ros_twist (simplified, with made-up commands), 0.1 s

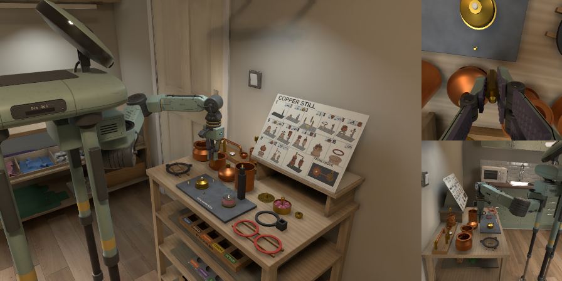R 656 -7 121, 0 0 -100, -14 99 0, 13. Base. Camera -121 -1011 715, 56 74 -38, 80 -61 0

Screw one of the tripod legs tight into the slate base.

twist: {linear: {x: -0.055, y: -0.066, z: -0.041}, angular: {x: -0.02, y: 0.02, z: 0.53}}
gripper: {position: 0.007}
cmd_vel: {linear: {x: 0.000, y: 0.000}, angular: {z: 0.00}}
